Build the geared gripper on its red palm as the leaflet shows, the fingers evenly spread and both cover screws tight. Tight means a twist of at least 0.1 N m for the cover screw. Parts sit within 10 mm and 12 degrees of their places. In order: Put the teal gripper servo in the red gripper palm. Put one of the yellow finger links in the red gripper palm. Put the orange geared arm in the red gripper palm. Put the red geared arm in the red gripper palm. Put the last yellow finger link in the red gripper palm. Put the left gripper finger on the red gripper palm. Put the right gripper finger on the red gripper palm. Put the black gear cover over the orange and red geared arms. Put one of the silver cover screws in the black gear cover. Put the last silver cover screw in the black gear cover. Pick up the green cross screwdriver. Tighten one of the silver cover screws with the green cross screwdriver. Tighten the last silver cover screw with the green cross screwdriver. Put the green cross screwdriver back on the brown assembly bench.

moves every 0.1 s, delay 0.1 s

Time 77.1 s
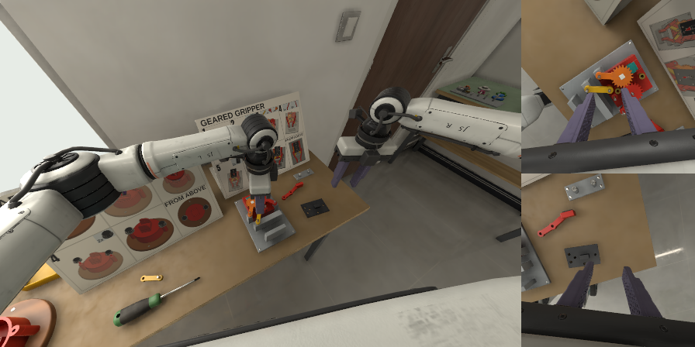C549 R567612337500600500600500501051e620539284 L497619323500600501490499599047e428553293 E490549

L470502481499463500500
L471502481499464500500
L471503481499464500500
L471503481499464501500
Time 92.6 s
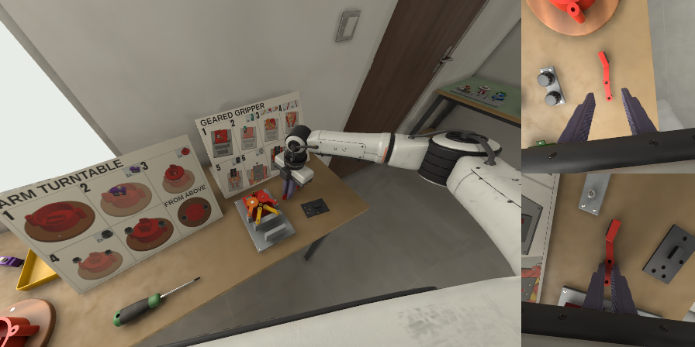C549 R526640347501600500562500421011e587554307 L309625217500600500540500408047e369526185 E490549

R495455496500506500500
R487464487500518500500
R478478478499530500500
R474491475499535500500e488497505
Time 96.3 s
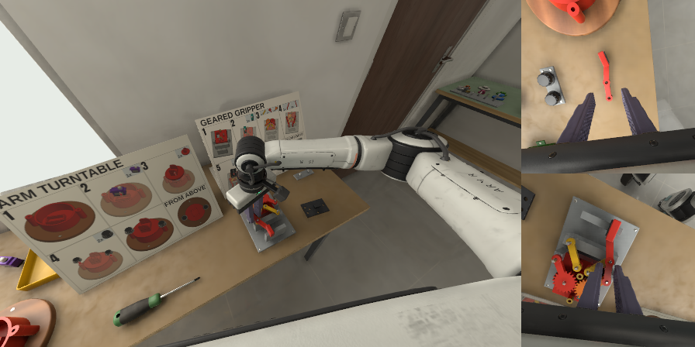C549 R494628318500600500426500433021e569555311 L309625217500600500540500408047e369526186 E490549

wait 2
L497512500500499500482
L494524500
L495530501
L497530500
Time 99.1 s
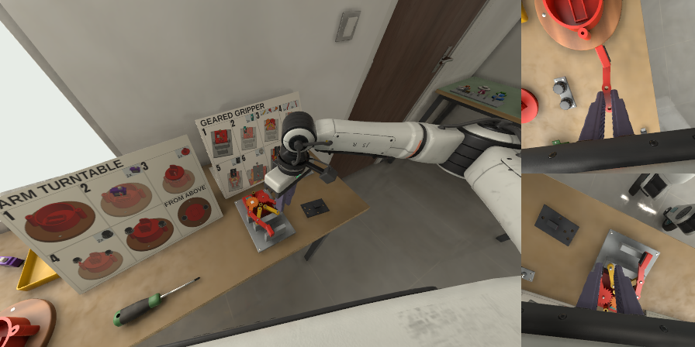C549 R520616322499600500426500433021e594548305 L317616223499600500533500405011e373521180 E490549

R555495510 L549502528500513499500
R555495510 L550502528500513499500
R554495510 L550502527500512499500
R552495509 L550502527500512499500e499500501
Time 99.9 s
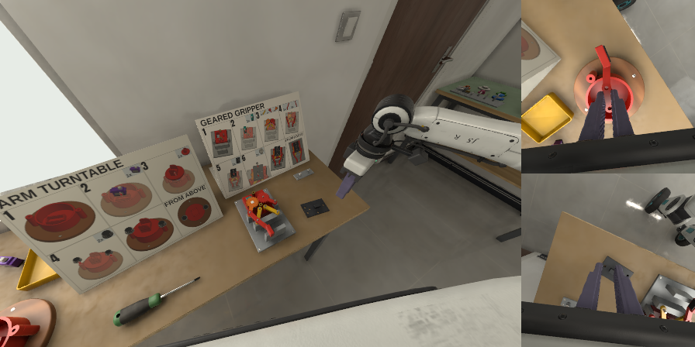C549 R565612329499600500426500432021e622542280 L361616246499600500494500400011e374518179 E490549

L549502527500512499500
R500500500 L549502527500512499500e484520527
Re500496501 L549501527500513499500
L548501528500513499500
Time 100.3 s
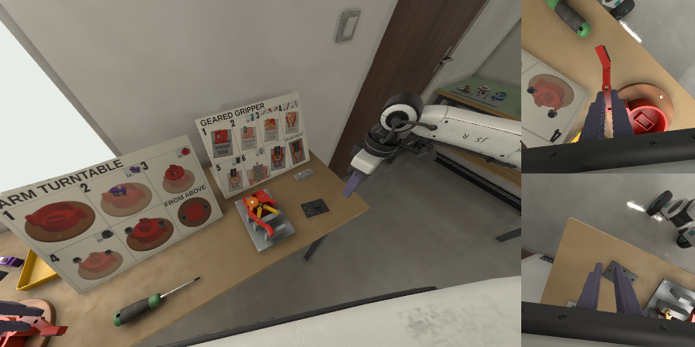C549 R568612330500600500426500432021e623541279 L383617258500600500474500403011e368523190 E490549

L548501527500513500500
L549502527500513500500
L549502527500512499500
L549501527501512499500e502532559
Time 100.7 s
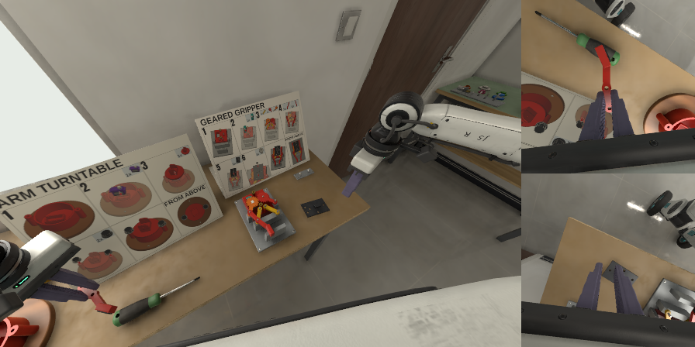C549 R568611330500600500426500432021e623540279 L405617270499600499455499411011e362537210 E490549

L549501527501513499500e510529563
L549502527500513500500e516528565
L549502527500513500500e523524564
L550501527501513499500e528521558
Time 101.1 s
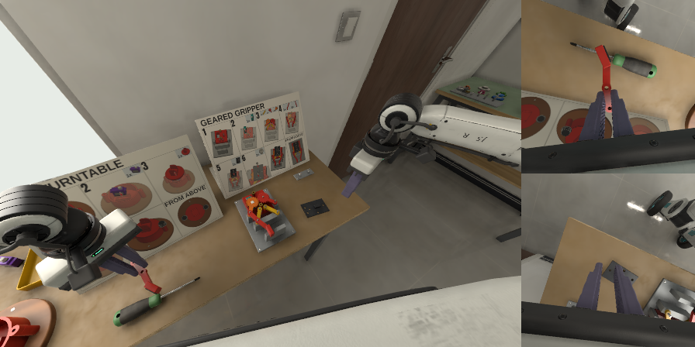C549 R568612330500600500426500432021e623540279 L427619281500600499439499421011e366551238 E490549

L550501527501513499500e533518554
L549501527501513499500
L549501527500512499500
L549501527500512500500
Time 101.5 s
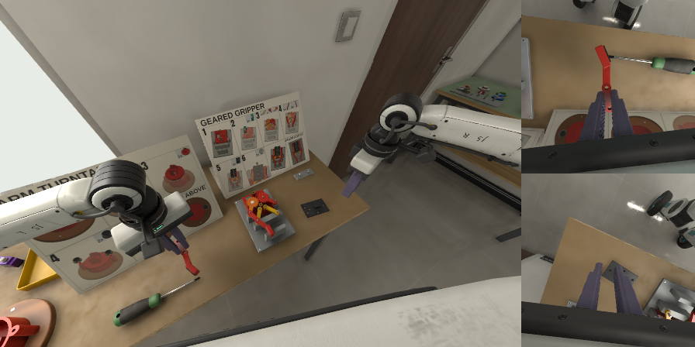C549 R568612330500600500426500432021e623540279 L449619293500600500424500435011e381559263 E490549

L549501527501513500500
L549501527501513499500
L549501527501513499500
L549501527501513499500
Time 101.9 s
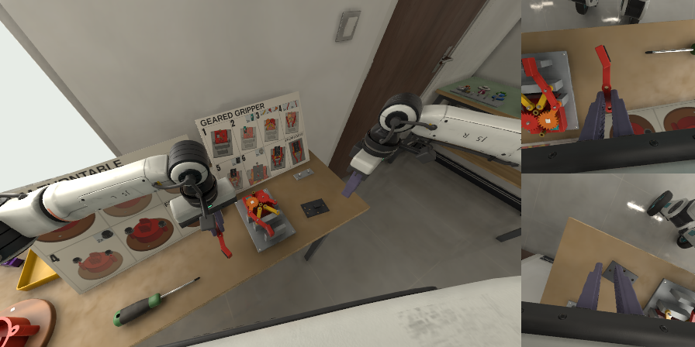C549 R568612330500600500426500432021e623540279 L471620305500600499413499451011e401561280 E490549

L549501527501513499500
L549501528501513499500
L549502527501512499500
L546502526502512499500
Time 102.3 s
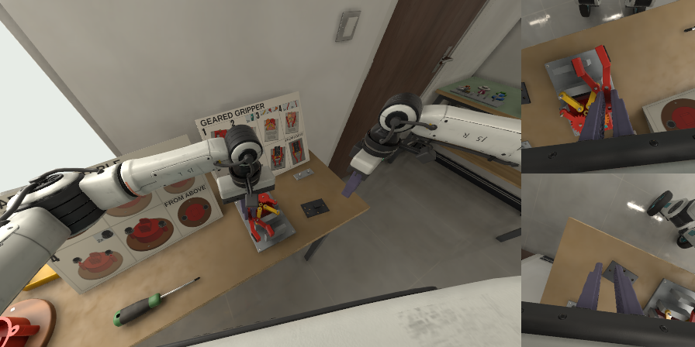C549 R568612330500600500426500432021e623540279 L493620317499600499405499469011e424559290 E490549

L541502524502511499500
L529506517501507499500
L516510510501504499500
L506508505
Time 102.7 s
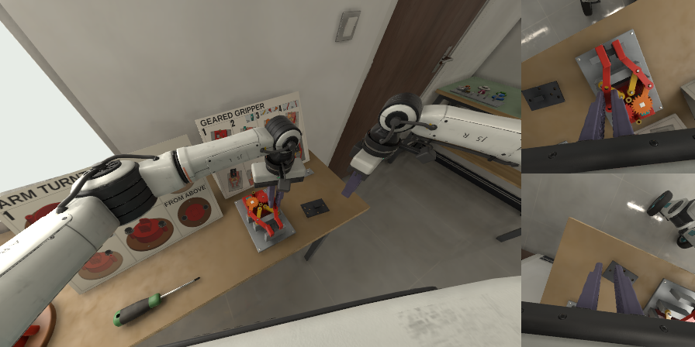C549 R568612330500600500426500432021e623540279 L511622326499600499401499484011e445556292 E490549

hold
hold
hold
L499500500497500499500
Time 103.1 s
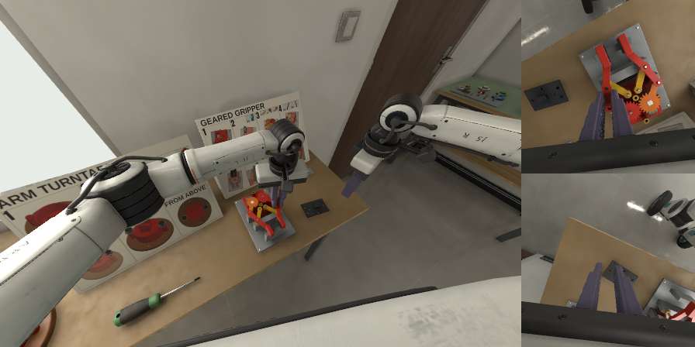C549 R568612330500600500426500432021e623540279 L513624327500600500401500486011e446557292 E490549

L499499501493500499500
L500499501491499499500
L501499501491499498500
L500501501493500498500
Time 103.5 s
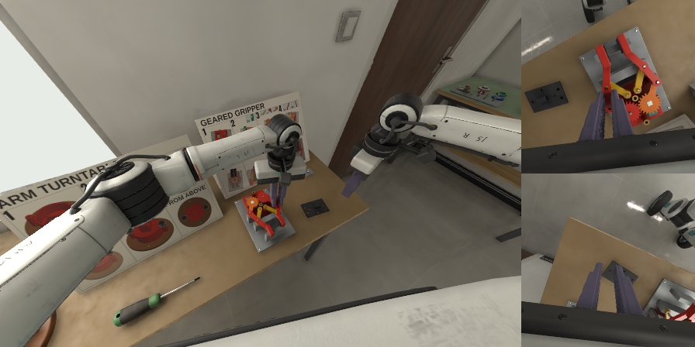C549 R568612330500600500426500432021e623540279 L513624327501600491401500485011e449556292 E490549

L499502501
L500504501499500500500
L501505500
L500504500
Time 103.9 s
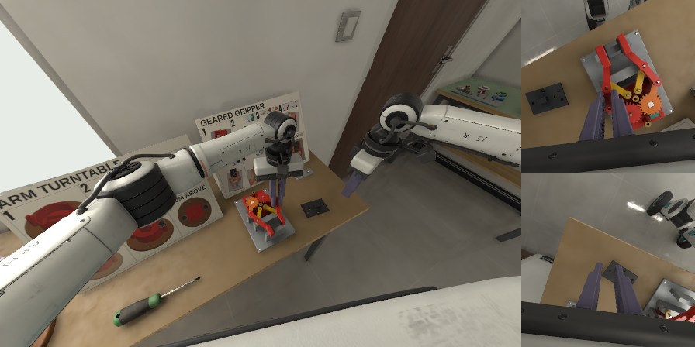C549 R568612330500600500426500432021e623540279 L513624328503599484401501485011e452556291 E490549

hold
hold
hold
L500500499500497500500
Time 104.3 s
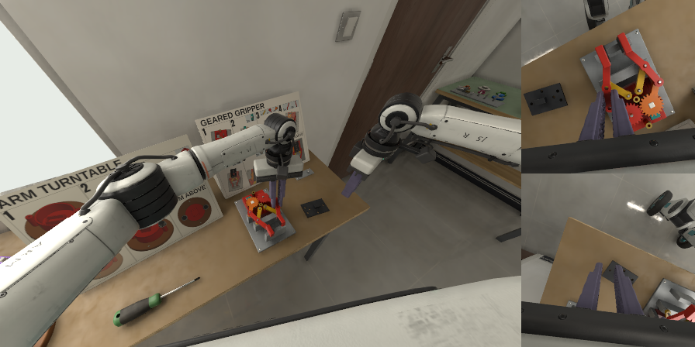C549 R568612330500600500426500432021e623540279 L513625328503599484401500485011e452556291 E490549

L500500498500496500500
L500500498500497500500
hold
L500501500502500501500
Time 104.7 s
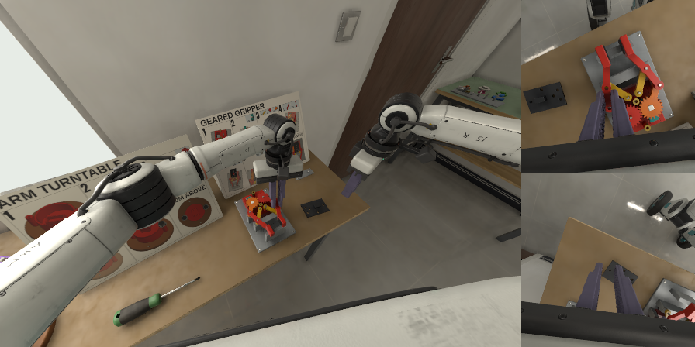C549 R568612330500600500426500432021e623540279 L513625327503599485402501481011e451557291 E490549

L500501500505500501500
L500501500507500502500
L500502500508500502500
L500502500507500501500
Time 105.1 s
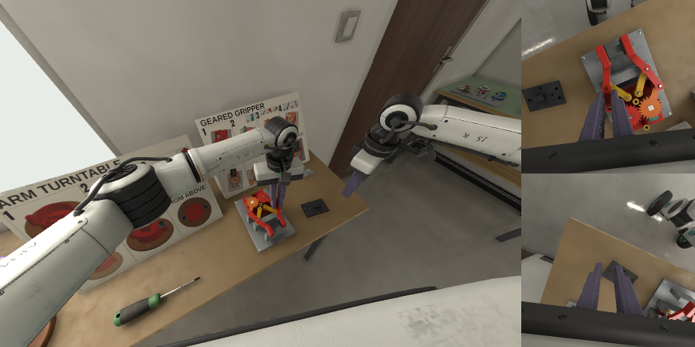C549 R568612330500600500426500432021e623540279 L513626327502600491402500481011e449557292 E490549

L500502500505500501500
hold
hold
hold
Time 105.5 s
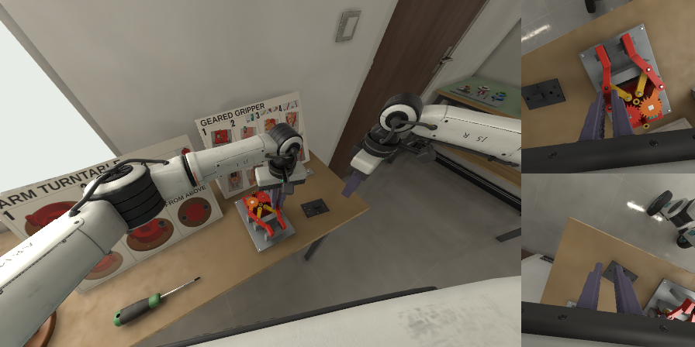C549 R568612330500600500426500432021e623540279 L513627327500600499402500481011e447558292 E490549

L500504500
L500507500
L500505500501500500500
hold
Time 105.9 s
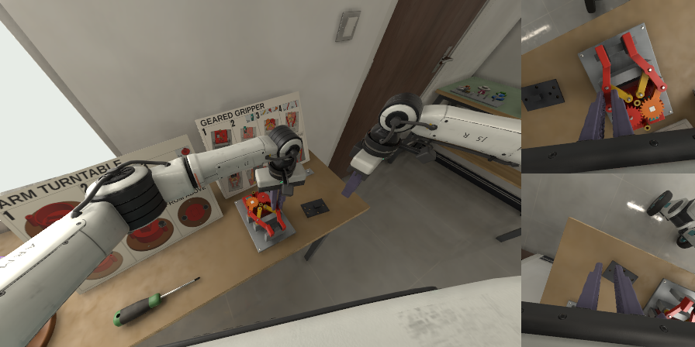C549 R568612330500600500426500432021e623540279 L513628327500600499402500481011e447559291 E490549

L499502500
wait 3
L499501500500500500514
L499501500500500500510
hold
hold
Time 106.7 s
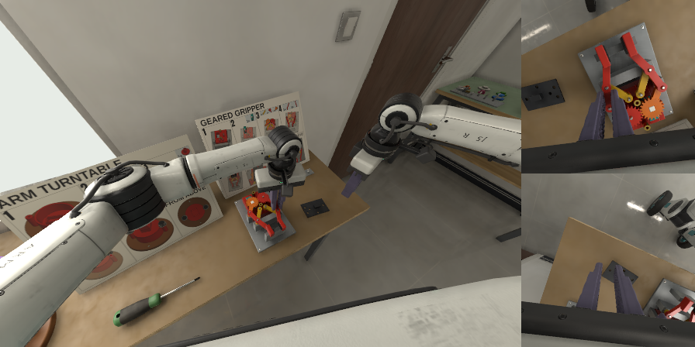C549 R568612330500600500426500432021e623540279 L513628327501600500402501481011e446559291 E490549

hold
hold
hold
hold
R498502501500494500526 L500490500
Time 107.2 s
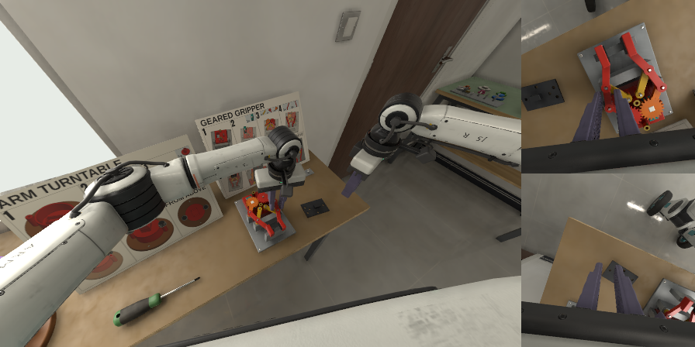C549 R568612330500600500426500432021e623540279 L512628327500600500402500481021e446559291 E490549

R495505502500487500500 L498479499
R491509503500480500500 L485475494
R488511504500474500500 L469478489
R486512504500470500500 L458484485
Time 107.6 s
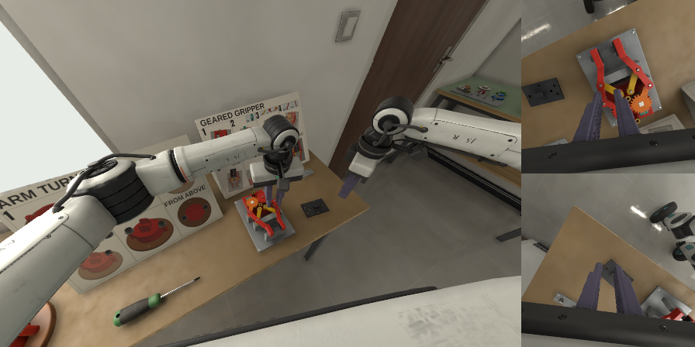C549 R565615331500600500444500417024e622541281 L508620325500600500402501481021e442556293 E490549

R486513504500468500500 L451489482
R486513505500468500500 L449492480
R486512505500468500500 L448493480
R488512504500470500500 L448492480
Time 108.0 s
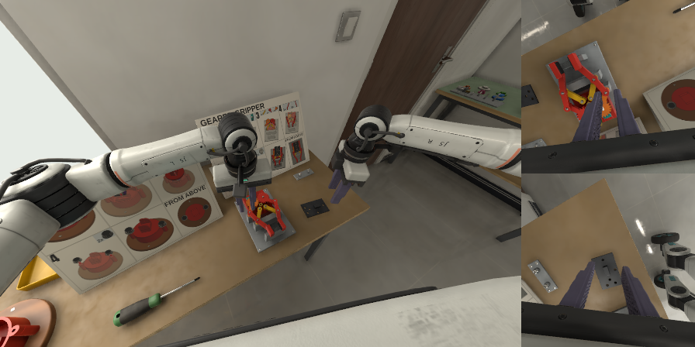C549 R559620333500600500490500400047e618544286 L486615318501600501402501481021e419555290 E490549

R489511504501474500500 L448492480
R491508503501480500500 L448492480
R494505501500487500500 L448492480
R498502501500494500500 L448492480
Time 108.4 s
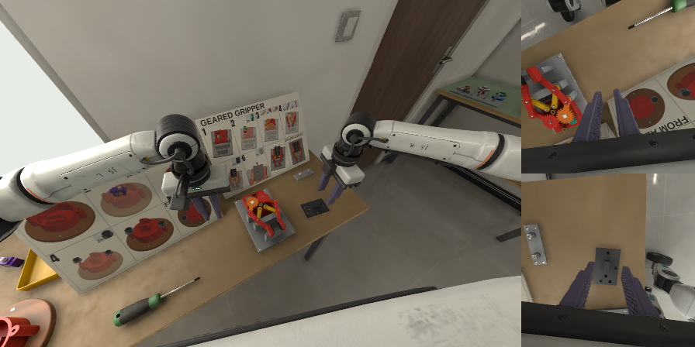C549 R554625334500600500526500404047e614546290 L463611310501600501402501481021e397554280 E490549

R500501500500498500500 L448492480
R500500500 L448492480
L448492480
L449492481
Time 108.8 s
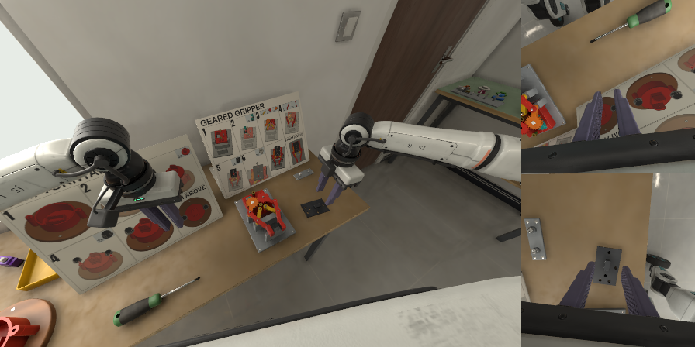C549 R554625334500600500530500405047e614546290 L440607301501600501402501481021e379551264 E490549

L449492481
L452493481
L456493483
L466495488
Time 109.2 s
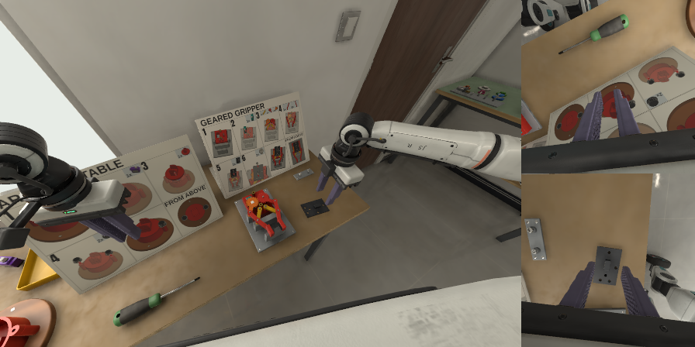C549 R554625335500600500530500404047e614546290 L418604293501600500402501481021e366545242 E490549

L478496492
L489498496
hold
hold
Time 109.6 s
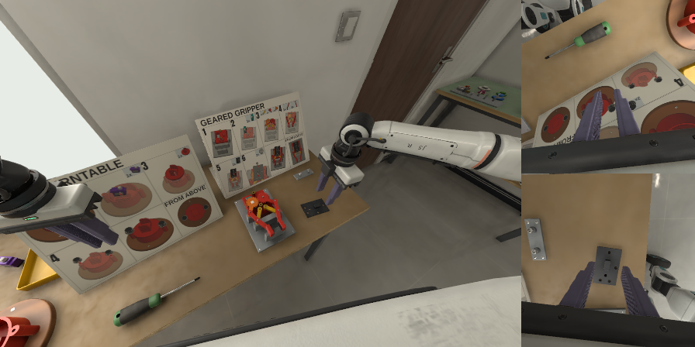C549 R554625335500600500530500404047e614546290 L410602290501600500402501481021e363542231 E490549

hold
R497511499500500500481
R494522498
R494528498
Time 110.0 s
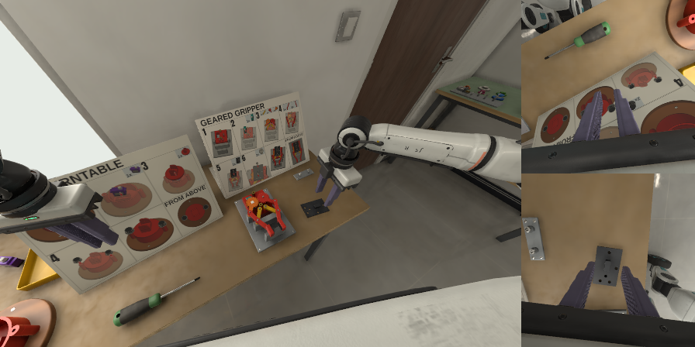C549 R553628334500600500530500404047e613547291 L410602290501600500402500481021e363542232 E490549

R496529499
R498523499
R500515500
R501507500
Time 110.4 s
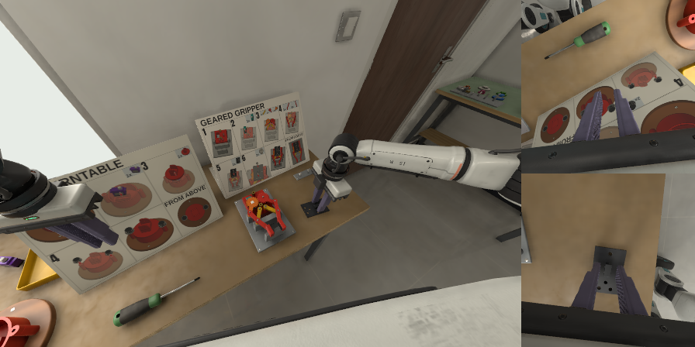C549 R552639334501600500530499404028e611552292 L410602290500600500402500481021e363542232 E490549

R500502500
hold
R500500500500500500472
hold
hold
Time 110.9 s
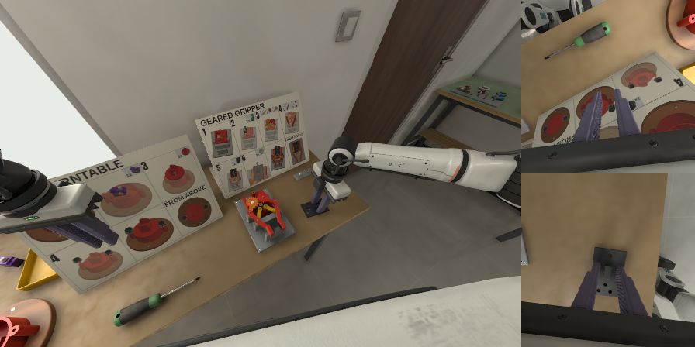C549 R552641334500600500530500404028e610553292 L410602290501600500402500481021e363542232 E490549

hold
hold
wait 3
R500488500
R500476500
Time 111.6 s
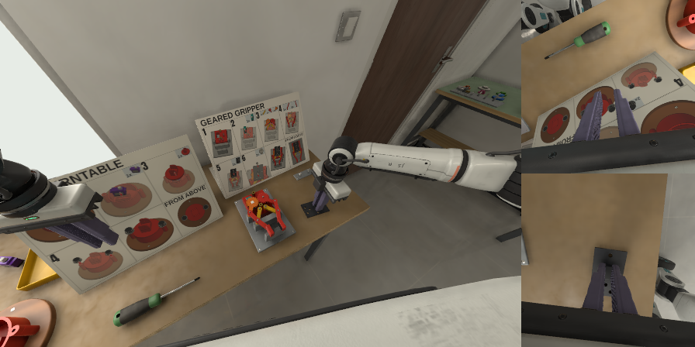C549 R552641334500600500530500404011e610553292 L410602290501600500402500481021e363542232 E490549

R498463500500498500500
R493456500500494500500
R480464501500483500500e490486512
R467478501499471500500
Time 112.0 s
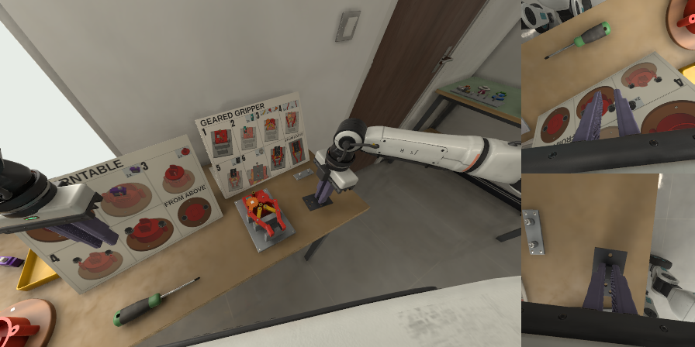C549 R551628334500600501532500405011e612547292 L410602290500600500402500481021e363542232 E490549

R461491501499465500500
R460498501500464500500
R460501501501464500500
R460500502501464500500
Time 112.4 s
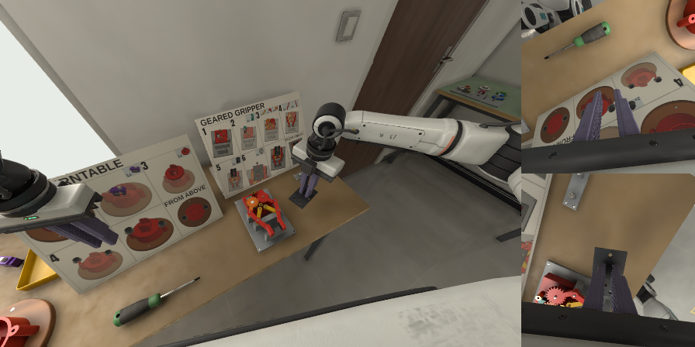C549 R534619334500600500575499434011e601546301 L410602290500600500402500481021e363542232 E490549

R460500502500464501500
R460500501500464501500
R460500501500464500500
R461500501501464500500
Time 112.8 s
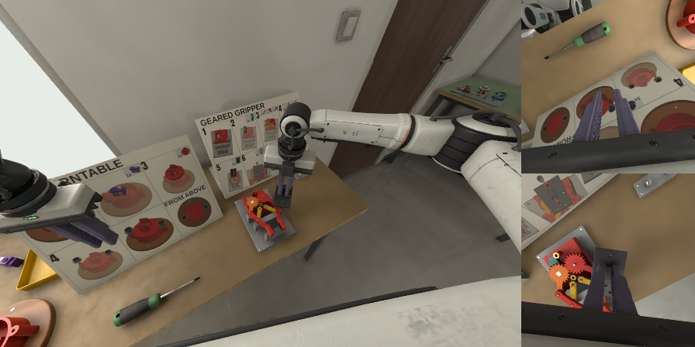C549 R517620335500600500599500483011e586546308 L410602290500600500402500481021e363542232 E490549

R462501501501466501500
R466503501500469501500
R477507501500478500500
R487511501501488500500
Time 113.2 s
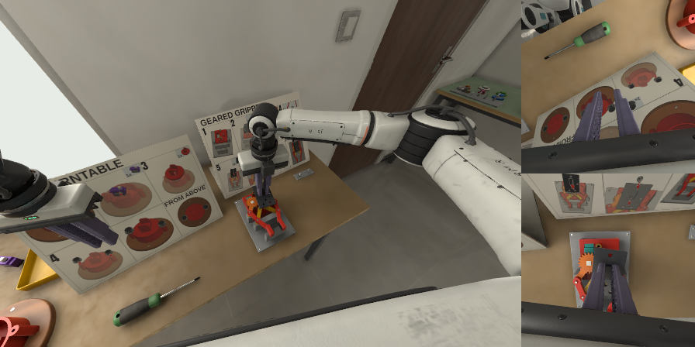C549 R500620336500600499594500535011e571547313 L410602290500600500402500481021e363542232 E490549

R495508500501495501500
hold
R500500500
hold
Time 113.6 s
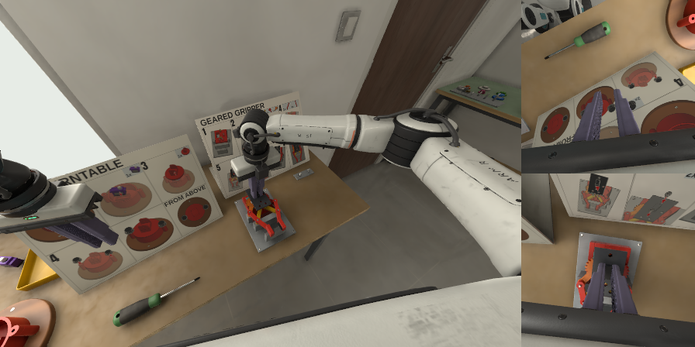C549 R497623336500600500589500546011e568548313 L410602290500600500402500481021e363542232 E490549

hold
R500503500
R500507500499501499500
R500508499
R500506499500500500500
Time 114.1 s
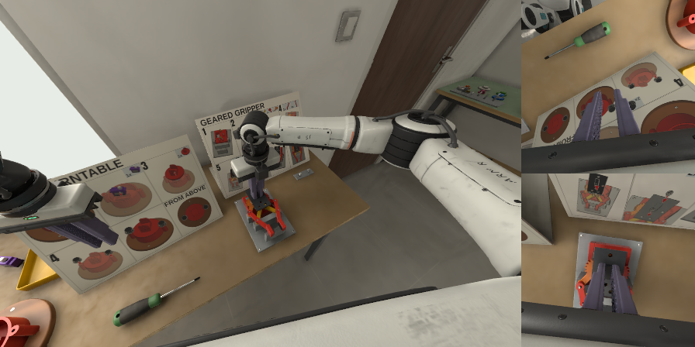C549 R496625336500600500589500545011e567549313 L410602290500600500402500481021e363542232 E490549

R500504500
hold
hold
R500503500
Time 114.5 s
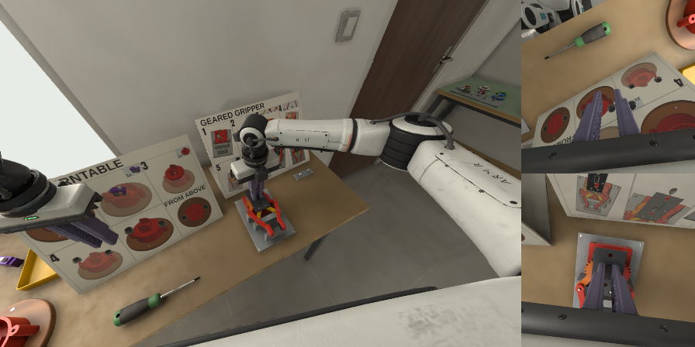C549 R496626336500600500589500545011e567549313 L410602290500600500402500481021e363542232 E490549

R500504500
hold
hold
R500502500
R500501500500500500514
R500500500500500500513
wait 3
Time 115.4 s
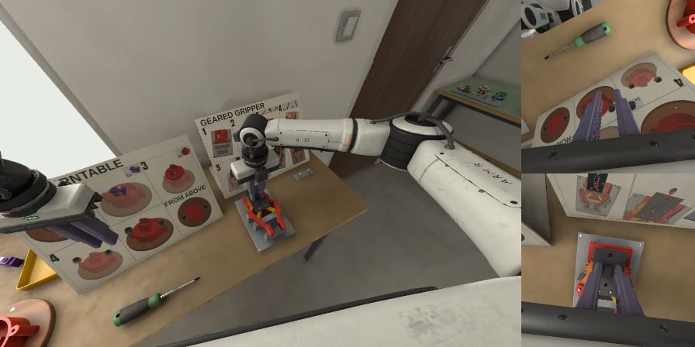C549 R496626336500600500589500545024e567549313 L410602290501600500402500481021e363542232 E490549

hold
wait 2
R500489500
R502479501500502500521
R507482505500513500500
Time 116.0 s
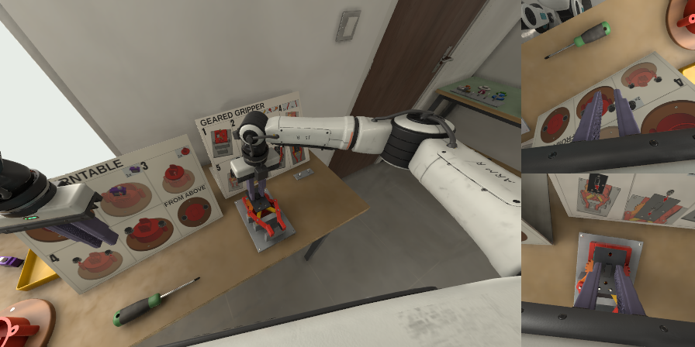C549 R496623336500600500590500544024e567549313 L410602290501600500402500481021e363542232 E490549

R513491510500526500500
R517498512499533500500
R518501513499536500500
R518502513500536500500
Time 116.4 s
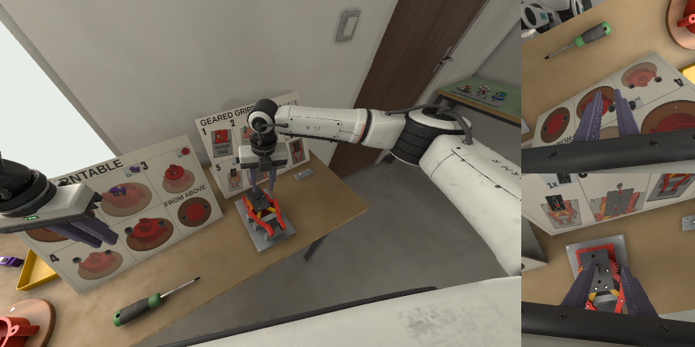C549 R502620340500600500600500505045e571546313 L410602290501600500402500481021e363542232 E490549

R518502514500536500500
R519503514500537500500
R519503513500537499500
R518502513500536499500
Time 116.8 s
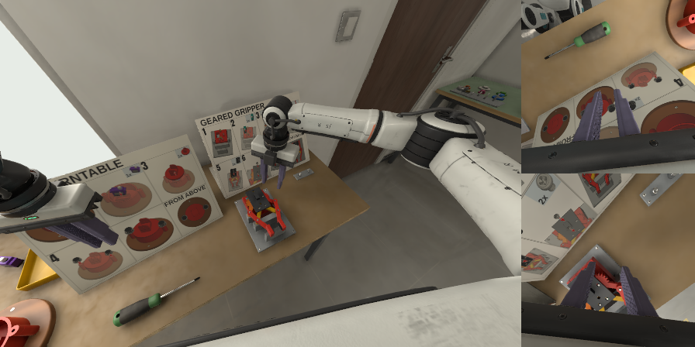C549 R511621346500600499587500450045e576547311 L410602290501600500402500481021e363542232 E490549

R518502513500536500500
R518502514501536500500
R518503514501536500500
R518503513500536500500e508497498
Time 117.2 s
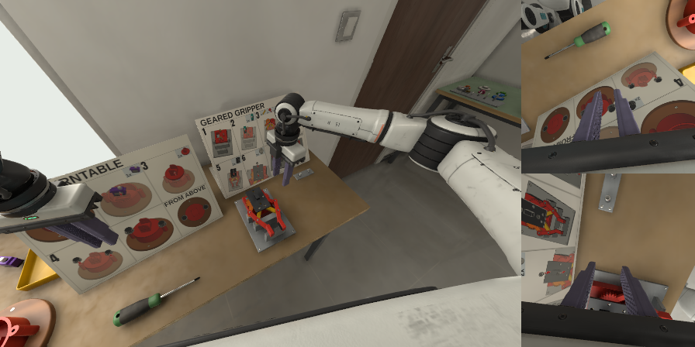C549 R518621352500600500553500415045e580548310 L410602290501600500402500481021e363542232 E490549

R519502513500537500500e506498499
R518502514500537500500
R518503513500536500500
R519503513500536500500
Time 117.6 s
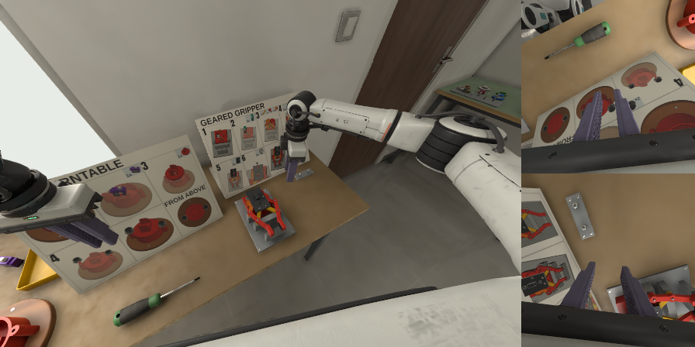C549 R527623358500600499492499400045e583548309 L410602290501600500402500481021e363542232 E490549

R518502513501536500500
R518502514501536500500
R518502514500536500500
R517503512500535500500
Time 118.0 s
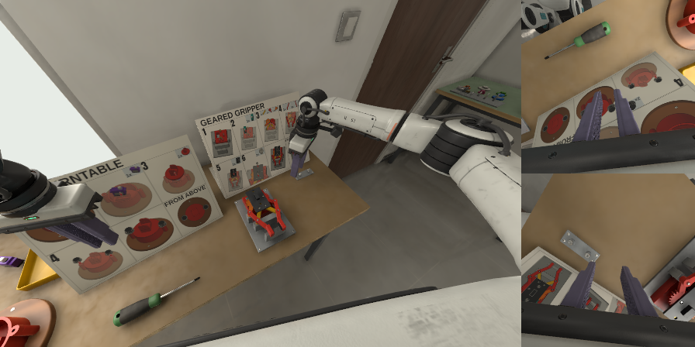C549 R536624364500600500440500420045e586549308 L410602290501600500402500481021e363542232 E490549

R516502511500531499500
R513501509500524499500
R507501506500516500500
R503501503500508500500
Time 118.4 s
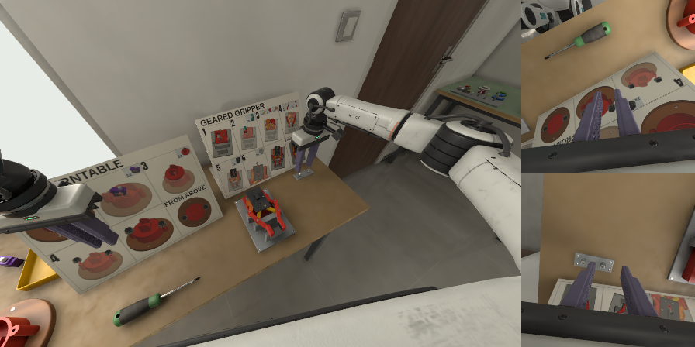C549 R542625368500600499412500452045e586550308 L410602290501600500402500481021e363542232 E490549

R501500501
hold
hold
R500510504501499500482
R500520509
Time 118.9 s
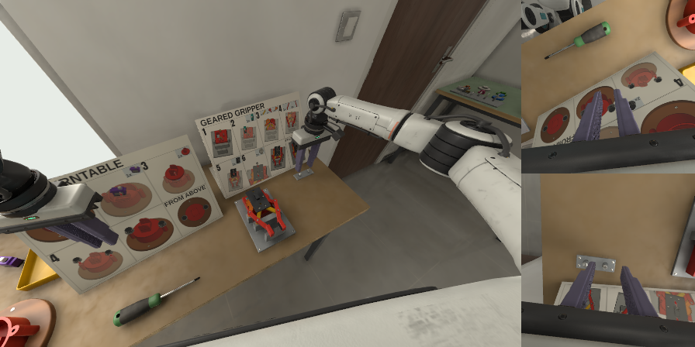C549 R543625369500600500410500456045e586550308 L410602290501600500402500481021e363542232 E490549

R500526508
R499526505
R499521502
R500513501
